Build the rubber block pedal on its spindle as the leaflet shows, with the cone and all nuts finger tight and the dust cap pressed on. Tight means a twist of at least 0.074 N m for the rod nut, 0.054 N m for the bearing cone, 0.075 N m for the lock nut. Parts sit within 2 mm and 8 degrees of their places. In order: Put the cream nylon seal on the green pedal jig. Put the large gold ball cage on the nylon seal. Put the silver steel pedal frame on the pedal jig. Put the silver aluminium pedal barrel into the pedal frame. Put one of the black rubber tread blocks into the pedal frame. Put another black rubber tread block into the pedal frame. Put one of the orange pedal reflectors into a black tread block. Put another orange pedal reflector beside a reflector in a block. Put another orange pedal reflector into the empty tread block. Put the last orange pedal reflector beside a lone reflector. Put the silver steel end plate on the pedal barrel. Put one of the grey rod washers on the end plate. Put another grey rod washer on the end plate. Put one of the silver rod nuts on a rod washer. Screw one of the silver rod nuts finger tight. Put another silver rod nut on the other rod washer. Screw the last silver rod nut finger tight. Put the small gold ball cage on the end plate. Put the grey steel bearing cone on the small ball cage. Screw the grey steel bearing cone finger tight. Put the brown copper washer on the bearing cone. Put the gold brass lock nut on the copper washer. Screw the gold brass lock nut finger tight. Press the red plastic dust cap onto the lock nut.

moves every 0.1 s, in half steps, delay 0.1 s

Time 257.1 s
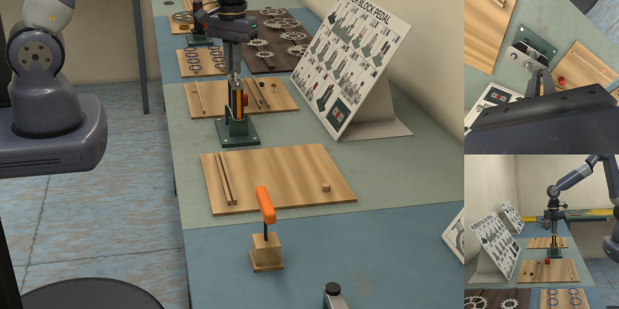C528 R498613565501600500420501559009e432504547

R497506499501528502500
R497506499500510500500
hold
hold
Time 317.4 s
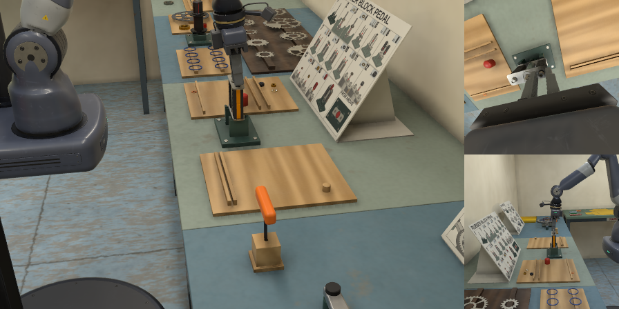C528 R501613549509600501515500401018e430503541

R497500499498500508500
R497500499499496506500
R499498498499480503500
R501498497500458500500
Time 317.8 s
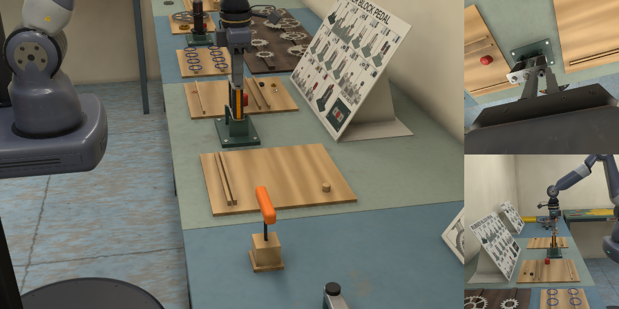C528 R501613549501600500516500401018e433504541

R499500498500432500500
R499500498500414500500
R500500500500406500500
R498500501500404500500
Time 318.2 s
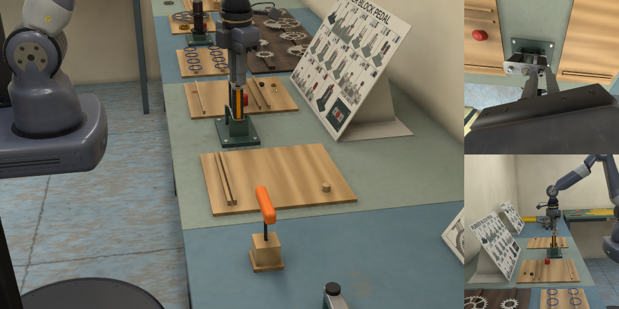C528 R501613549500600500560500420018e433504541

R497500499500404500500
R498498497500404500500
R499498498500404500500
R499500498500404500500
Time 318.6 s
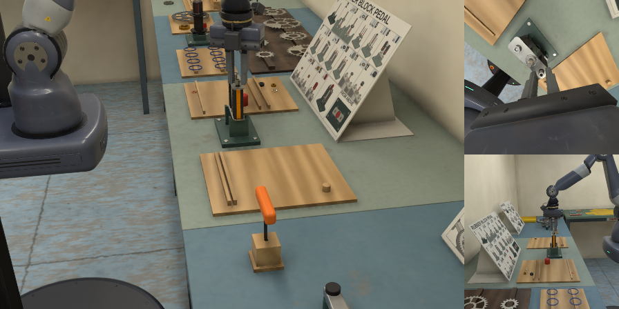C528 R501613549500600500598500481018e433504541

R499500498500404500500
R499500498500404500500
R500500500500404500500
R498498501500406500500
